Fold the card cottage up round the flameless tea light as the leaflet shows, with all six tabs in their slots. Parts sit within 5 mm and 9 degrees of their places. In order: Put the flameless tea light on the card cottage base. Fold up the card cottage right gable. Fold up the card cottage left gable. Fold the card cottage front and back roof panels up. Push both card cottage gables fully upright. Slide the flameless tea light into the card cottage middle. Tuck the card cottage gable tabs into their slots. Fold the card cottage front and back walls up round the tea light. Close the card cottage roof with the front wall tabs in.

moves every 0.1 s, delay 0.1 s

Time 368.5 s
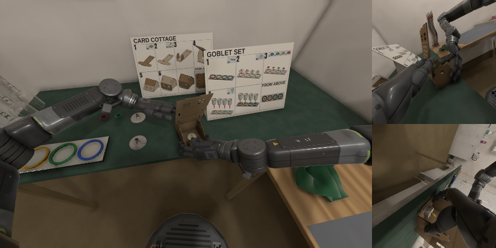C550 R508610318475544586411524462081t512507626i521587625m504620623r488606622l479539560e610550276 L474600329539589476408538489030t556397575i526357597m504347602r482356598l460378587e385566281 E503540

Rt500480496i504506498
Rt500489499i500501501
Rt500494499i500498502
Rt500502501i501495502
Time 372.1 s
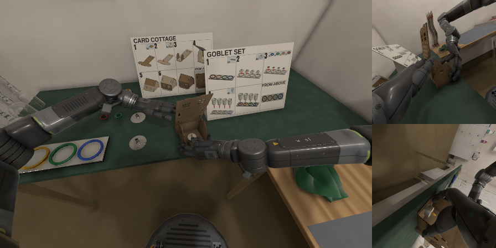C550 R508610318475544586411525462094t514495625i521587626m504620623r488606622l479539560e610550276 L474600329539589476408538489030t556397575i526357597m504347602r482356598l460378587e385566281 E503540

Rt501503499i506509499
Rt500502500i506510499
hold
Rt499500500i506511499
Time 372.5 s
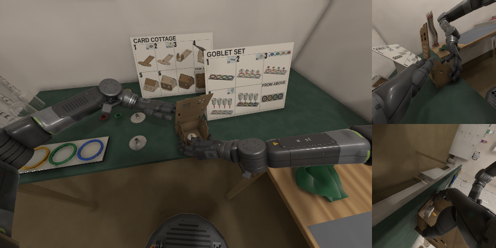C550 R508610318475544587411525462093t514496624i521588625m504620623r488606622l479539560e610550275 L474600329539589476408538489030t556397575i526357597m504347602r482356598l460378587e385566281 E503540

Rt500505500
hold
Rt500505500i505510499
Rt500504500i505509499
Rt501504500
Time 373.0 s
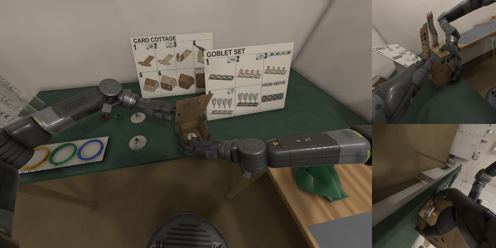C550 R508610318475544587411525462089t514500624i521588625m504620623r488606622l479539560e610550275 L474600329539589476408538489030t556397575i526357597m504347602r482356598l460378587e385566281 E503540

Rt501502501i505508500
Rt501500501i505506500
Rt501498501
Rt500497500i505506500
Rt500496499
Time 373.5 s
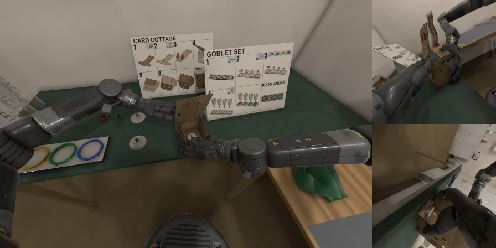C550 R508610318475544587411525462088t515501625i521588625m504620623r488606622l479539560e610550275 L474600329539589476408538489030t556397575i526357597m504347602r482356598l460378587e385566281 E503540

Ri505507500
Rt500500499
Rt499502500i505508499
Ri505509499
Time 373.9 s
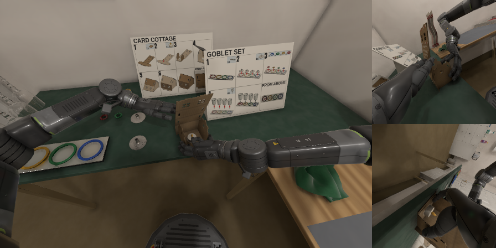C550 R508610318475544586411525462091t515498624i521587626m504620623r488606622l479539560e611550275 L474600329539589476408538489030t556397575i526357597m504347602r482356598l460378587e385566281 E503540

Rt499502501i505510499
Rt499503501i505510499
Rt500504501i505511499
Rt500504500
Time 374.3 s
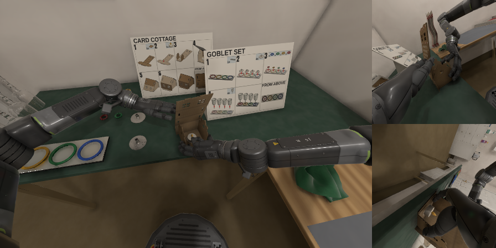C550 R508610318475544587411525462089t514500625i521588625m504620623r488606622l479539560e610550275 L474600329539589476408538489030t556397575i526357597m504347602r482356598l460378587e385566281 E503540

hold
Rt500501499
Rt501500499
L501500498
R500505498 L502500496
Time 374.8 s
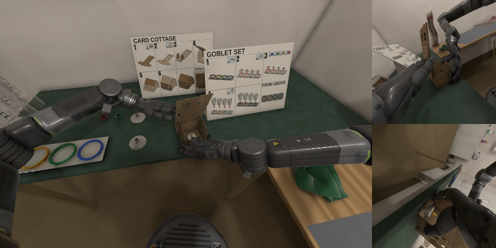C550 R508610318475544587411525462087t515503624i521588625m504620623r488606622l479539560e610550275 L474600329539589476408538489030t556397575i526357597m504347602r482356598l460378587e385566281 E503540

R500505498500500497500 L502500495501500500500
L502500494502499500500
R500504498500500496500 L502500494
L502500495501500501500
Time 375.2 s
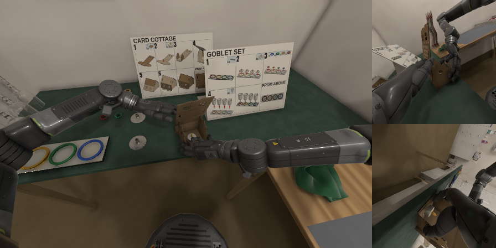C550 R508610318476543587411526462087t515502624i521588625m504620623r488606622l479539560e610550276 L474600328539589477408538489030t556397575i526357597m504347602r482356598l460378587e384566280 E503540

R500504498500500497500 L501499497501500501500
Rt499498501i501500500
Rt498496501
Ri502500500
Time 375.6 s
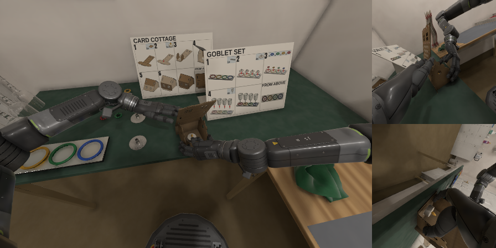C550 R508610318476543587411527462088t516501624i520588625m504620623r488606622l479539560e610549276 L475600326539590478408537489030t556397575i526357597m504347602r482356598l460378587e383566280 E503540

Rt500499500i505502500
Rt501503500i506505500
Rt501506500i506507500
Rt501509499i506508500
